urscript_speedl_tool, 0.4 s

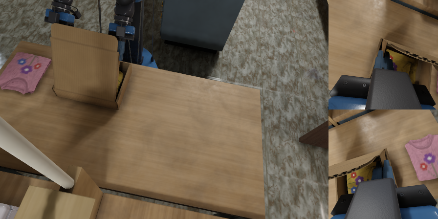R -362 691 667, -17 70 -69, -95 6 30, 6. L -112 692 621, -9 70 -71, -100 -6 6, 2. Base. Camera 901, 8 87 49, 100 -10 0

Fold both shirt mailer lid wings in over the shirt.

speedl(in_tool([-0.024, 0.002, -0.001, 0.01, 0.12, 0.00]), a=5) # right
rq_move(244) # right
speedl(in_tool([-0.022, -0.002, -0.001, -0.02, 0.13, 0.00]), a=5) # left
rq_move(244) # left
set_base([0.000, 0.000, 0.000])
